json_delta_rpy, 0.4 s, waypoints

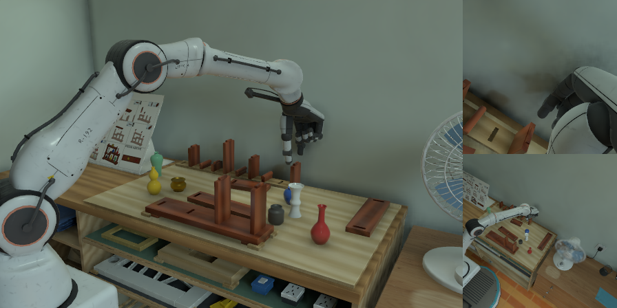R 824 -213 125, 6 0 -100, 100 0 6, 43, tips 21 22 176, 22 111 178, 9 62 105, -15 57 93, -30 55 85. Base. Camera -319 -694 475, 82 51 -28, 53 -85 0

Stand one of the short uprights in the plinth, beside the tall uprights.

{"arm": {"position": {"x": 6.9, "y": -1.7, "z": -42.8}, "rotation": {"roll": 0.0, "pitch": -0.6, "yaw": -0.1}, "thumb": {"thumb_x": 0.0, "thumb_y": 1.0, "thumb_z": 0.0}, "index": {"index_x": 0.0, "index_y": 0.6, "index_z": 0.0}, "middle": {"middle_x": 0.0, "middle_y": 0.0, "middle_z": -0.4}, "ring": {"ring_x": -0.1, "ring_y": 0.1, "ring_z": 0.2}, "little": {"little_x": 0.2, "little_y": 0.2, "little_z": 0.3}}, "base": {"forward": 0.0, "left": 0.1, "turn_left": 0.0}}
